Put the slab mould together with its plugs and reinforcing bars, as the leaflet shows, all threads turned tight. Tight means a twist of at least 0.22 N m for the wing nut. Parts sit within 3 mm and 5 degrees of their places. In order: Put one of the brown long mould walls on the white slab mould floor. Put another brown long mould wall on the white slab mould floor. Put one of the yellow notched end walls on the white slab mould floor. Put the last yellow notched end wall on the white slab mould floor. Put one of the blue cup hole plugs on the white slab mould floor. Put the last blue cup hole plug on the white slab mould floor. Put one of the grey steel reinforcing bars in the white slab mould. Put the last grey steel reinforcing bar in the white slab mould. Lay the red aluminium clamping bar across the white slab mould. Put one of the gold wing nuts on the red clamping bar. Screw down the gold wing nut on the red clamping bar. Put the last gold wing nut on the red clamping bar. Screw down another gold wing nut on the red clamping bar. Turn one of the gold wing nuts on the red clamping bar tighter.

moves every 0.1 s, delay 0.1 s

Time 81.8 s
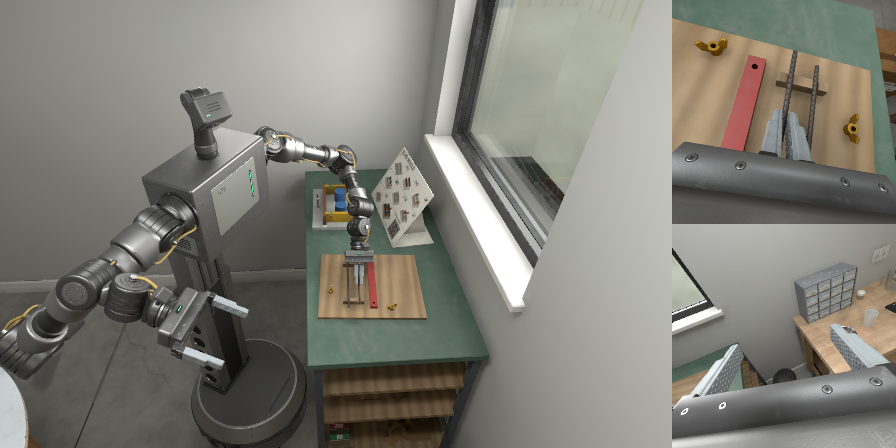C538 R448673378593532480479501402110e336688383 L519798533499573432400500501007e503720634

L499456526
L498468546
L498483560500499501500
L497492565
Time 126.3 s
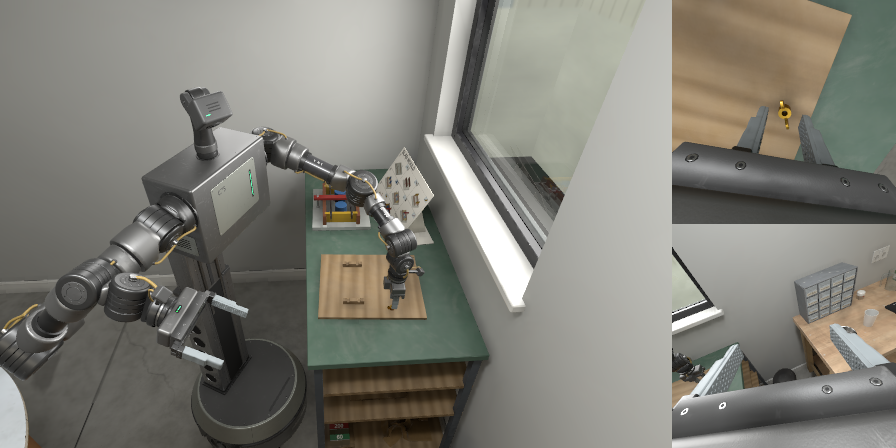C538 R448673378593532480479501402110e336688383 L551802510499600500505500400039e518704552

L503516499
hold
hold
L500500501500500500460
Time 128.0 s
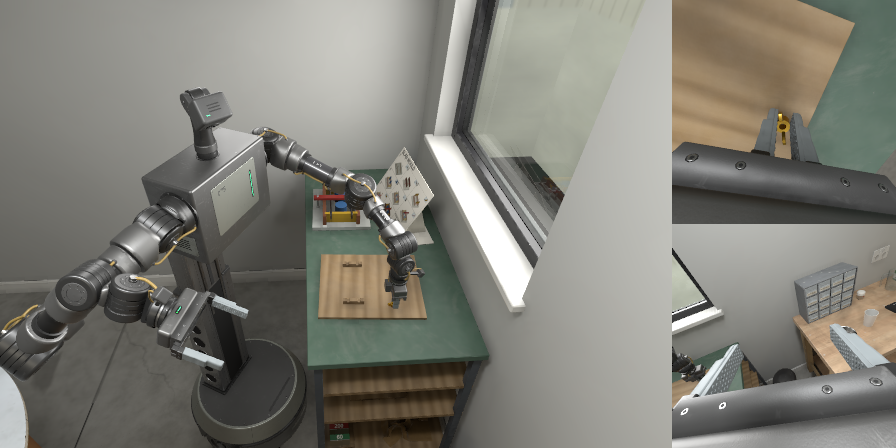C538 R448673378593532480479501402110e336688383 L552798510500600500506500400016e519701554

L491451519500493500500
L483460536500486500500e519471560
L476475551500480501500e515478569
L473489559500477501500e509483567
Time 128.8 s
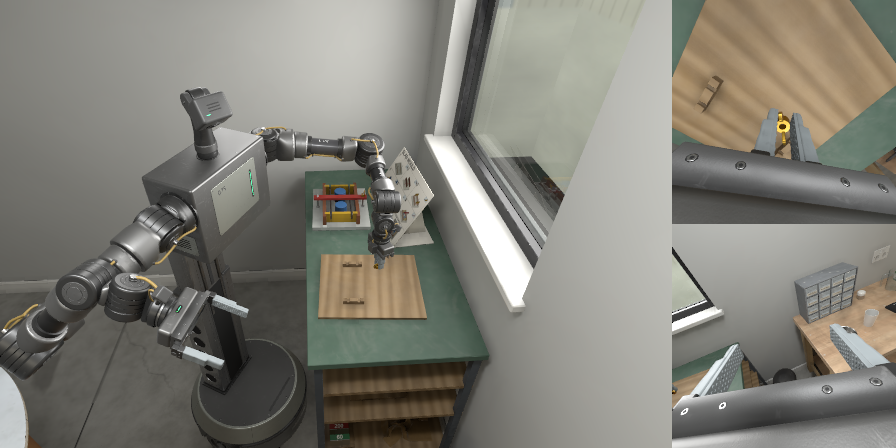C538 R448673378593532480479501402110e336688383 L535781545501600499551499414016e527688600

L470501561500476501500
L470501561500476501500
L471501560501477501500
L471500560501477501500
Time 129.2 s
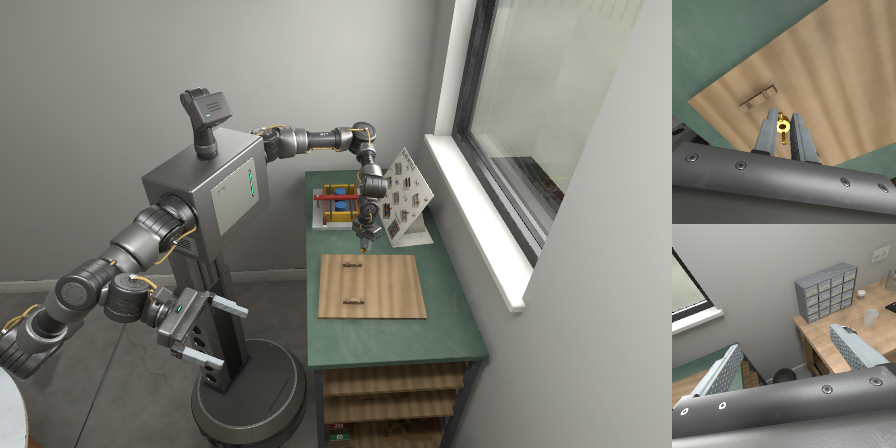C538 R448673378593531480479501402110e336688383 L525781566500600499574499433016e522688619

L471500559500477501500
L471500559500476501500
L471500560500476500500
L471500560501476500500
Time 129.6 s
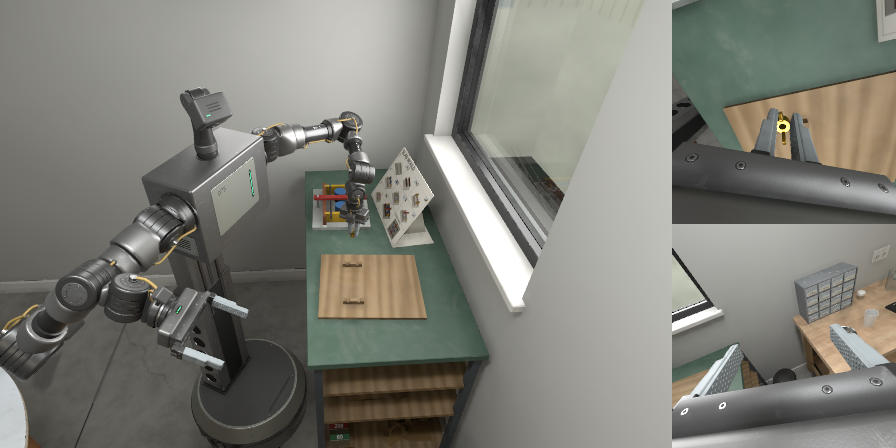C538 R448673378593531480479501402110e336688384 L513781593500600499593500464016e505687648

L472500559500477500500
L471500560500476501500
L472500559500477500500
L471500559501477500500
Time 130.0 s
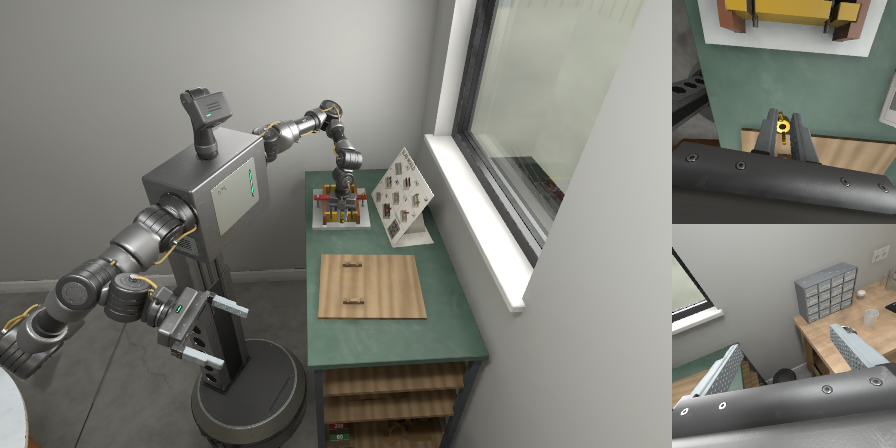C538 R448673378593531480479501402110e336688383 L502782616500600499600500495016e483683667

L471499559501477500500
L471499560500476500500e437481527
L472500559500476500500e438481520
L473500558500477500500e440484515
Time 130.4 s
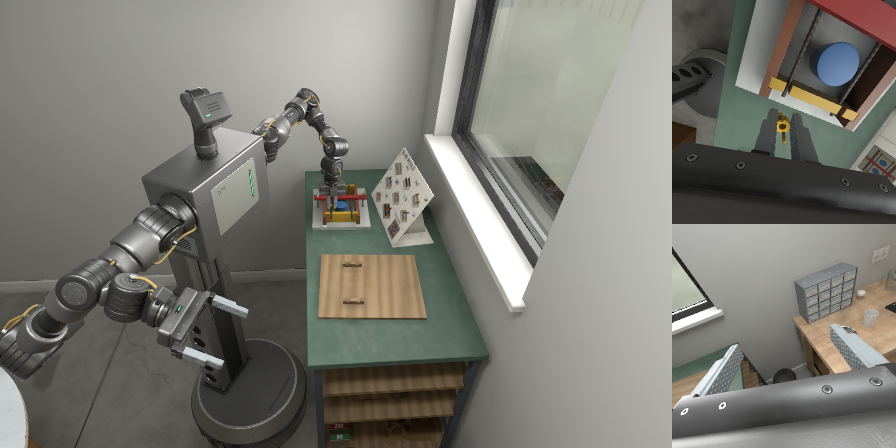C538 R448673378593531480479501402110e336688383 L490781640500600500596500528016e458675677

L473501555500478500500
L476503549500481500500
L483506537501486500500
L489508525501490500500
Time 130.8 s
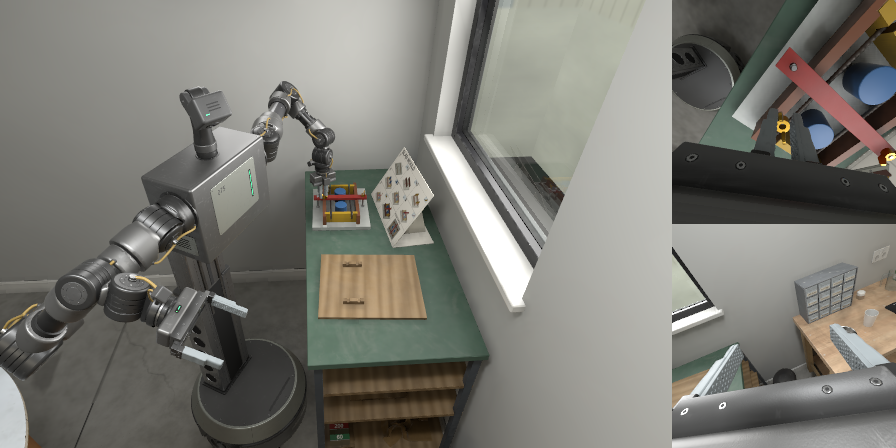C538 R448673378593531480479501402110e336688384 L482782658500600499587500550016e444671680

L495506512
hold
L500500500
hold
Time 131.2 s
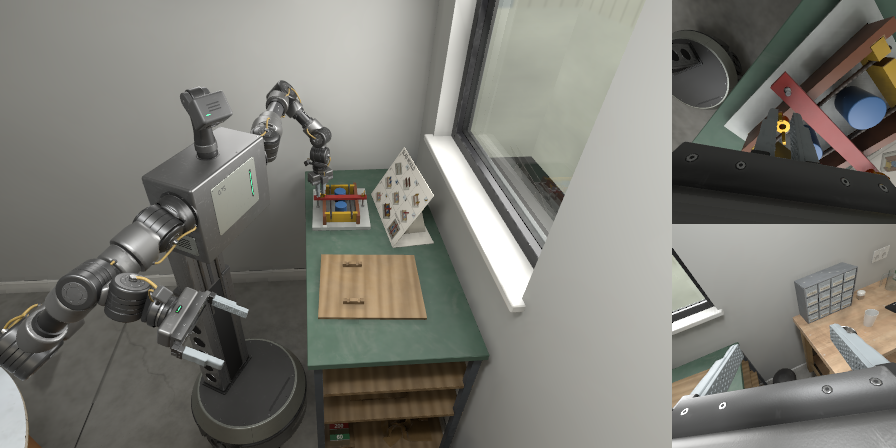C538 R448673378593532480479501402110e336688384 L480784663500600500583500556016e440670680

hold
L494501508499500500500
L489501515
L487501518
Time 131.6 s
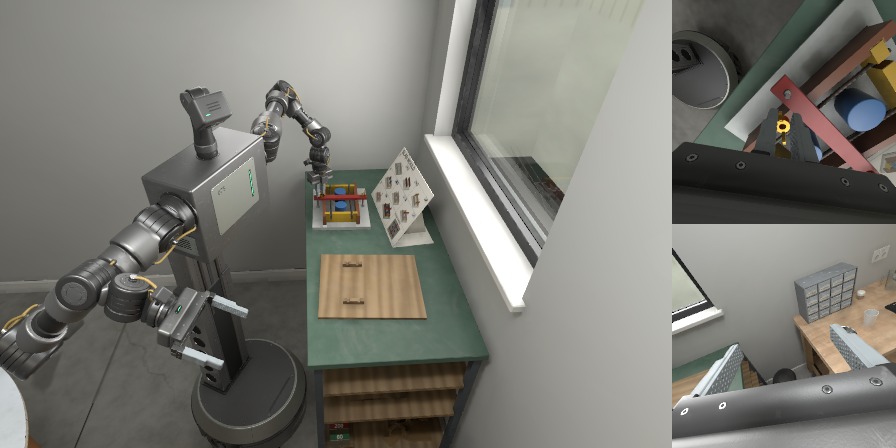C538 R448673378593532480479501402110e336688384 L478785664500600499583501555016e440670680

L490500514e487500500
L493501509
hold
L499501501
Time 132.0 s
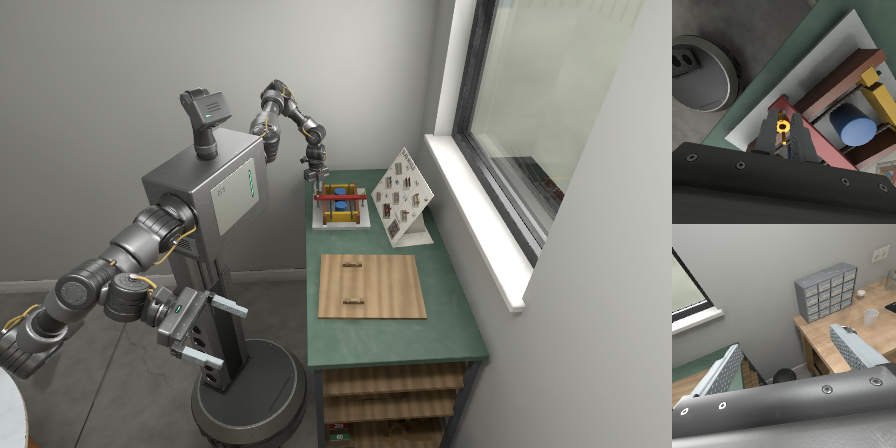C538 R448673378593531480479501402110e336688383 L475785669500600499583500556016e435670680

L500502500
L500503500
L500504500
L500504500
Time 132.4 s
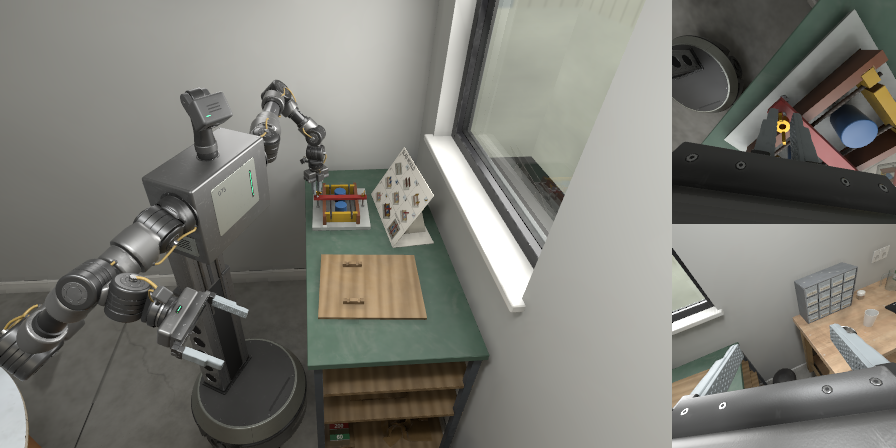C538 R448673378593531480479501402110e337688383 L475786669500600499583501555016e435670680

L500504500
hold
hold
L500504501
L499503501
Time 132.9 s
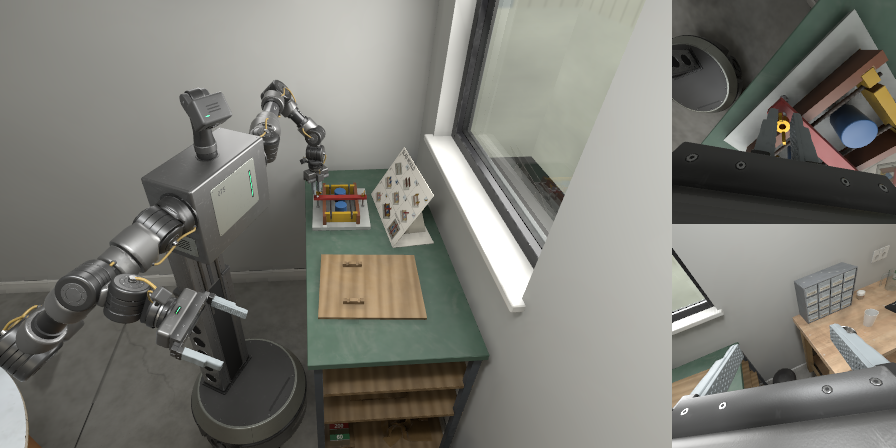C538 R448673378593531480479501402110e336688383 L475786669500600499583500555016e435670680

hold
L499503500
L500503499
L501503499
hold
L502503500
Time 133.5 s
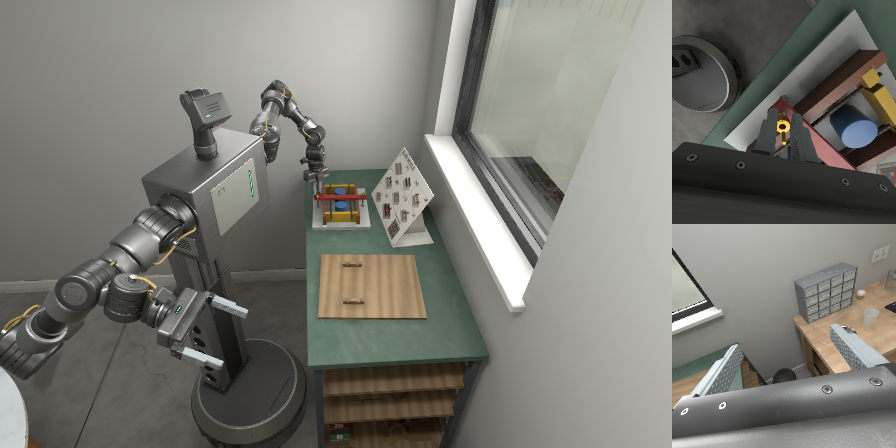C538 R448673378593531480479501402110e337688383 L475786669500600500583500556016e435670680

L502503501
L501503502
L501504501
L500504501
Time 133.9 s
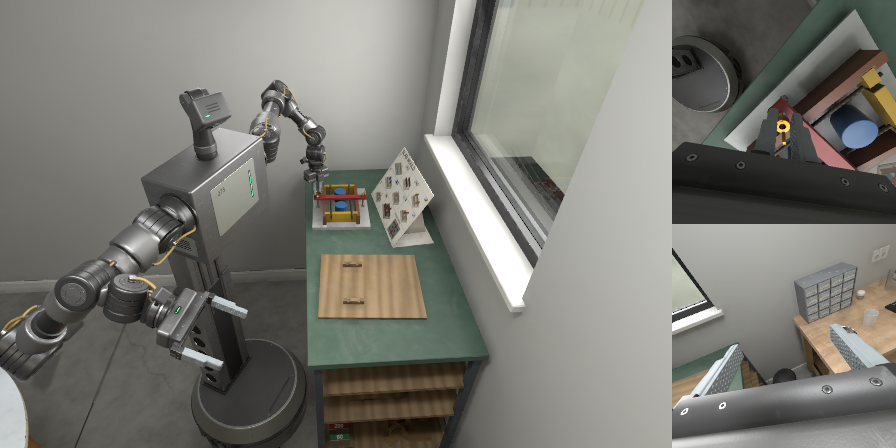C538 R448673377593531480479501402110e337688383 L475786669500600499583501555016e435670680

hold
hold
L500501500
L501497500
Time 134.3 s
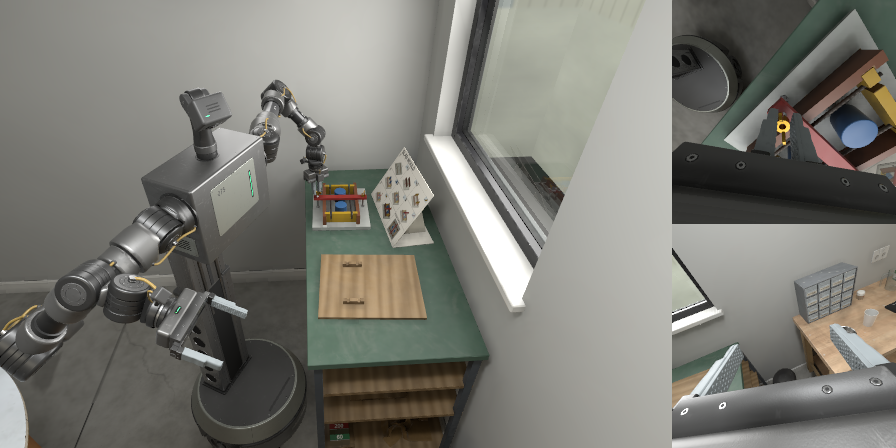C538 R448673377593531480479501402110e336688383 L475786669500600499583500555016e435670680

L503496496
L506495492
L510497484
L513498480
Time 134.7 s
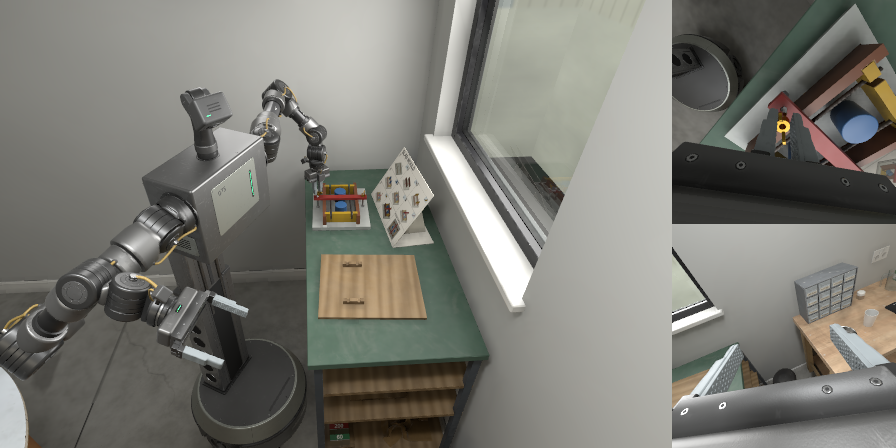C538 R448672378593531480479501402110e337688383 L476785668500600499583501556016e436669680

L510500485
hold
hold
hold
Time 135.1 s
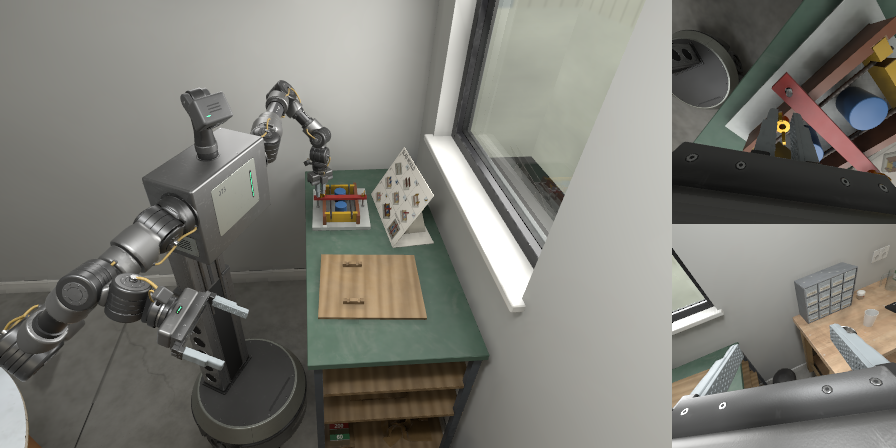C538 R448673378593532480479501402110e337688383 L479784663500600499583501555016e440670680

hold
L495500507
L491501514
L488501517e483497501
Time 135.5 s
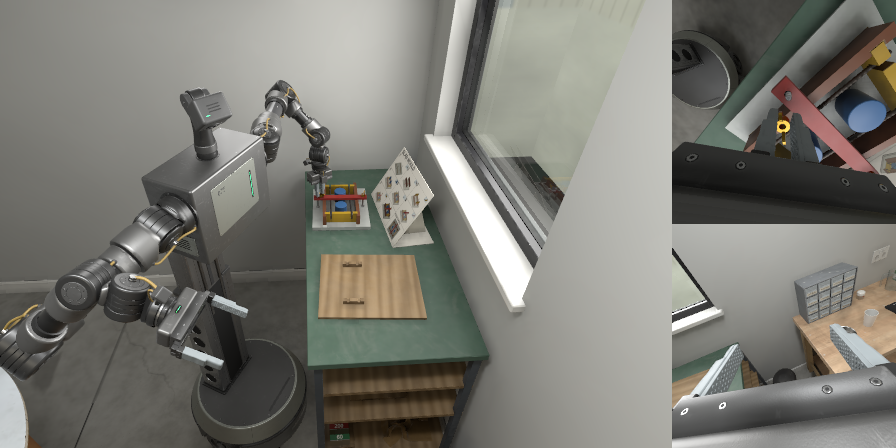C538 R448673378593532480479501402110e337688383 L478785665500600499583501555016e438670680

L490501514
L494501509
L497501505
L499501502
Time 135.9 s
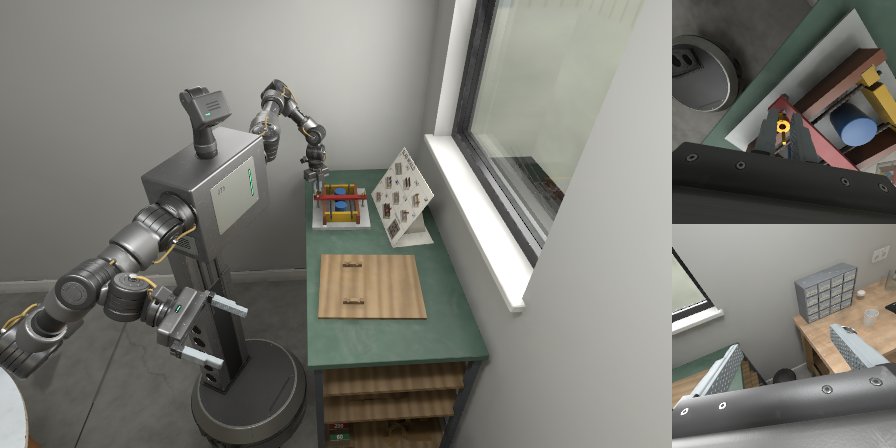C538 R448672378593531480479501402110e336688384 L475785670500600499583500555016e435670680

L500502500
L500503500
L500503500
L500504500
